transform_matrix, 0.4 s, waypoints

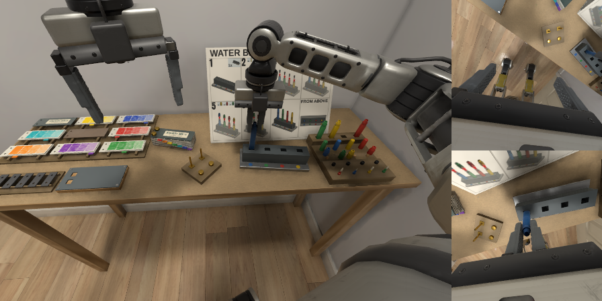R 451 -270 133, 0 0 -100, -46 -89 0, 15. L 403 -15 292, 0 0 -100, 0 -100 0, 110. Camera 114 -33 446, 65 -29 -71, -41 -91 0
right matrix: 0.889 -0.458 0.000 0.451 -0.458 -0.889 -0.005 -0.270 0.002 0.004 -1.000 0.133; gripper: 0.015
left matrix: 1.000 0.001 0.000 0.403 0.001 -1.000 0.000 -0.015 0.000 0.000 -1.000 0.292; gripper: 0.110

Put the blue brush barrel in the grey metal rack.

right matrix: 0.889 -0.458 0.000 0.452 -0.458 -0.889 -0.004 -0.270 0.002 0.004 -1.000 0.122; gripper: 0.000
left matrix: 1.000 0.002 0.000 0.403 0.002 -1.000 0.000 -0.016 0.000 0.000 -1.000 0.292
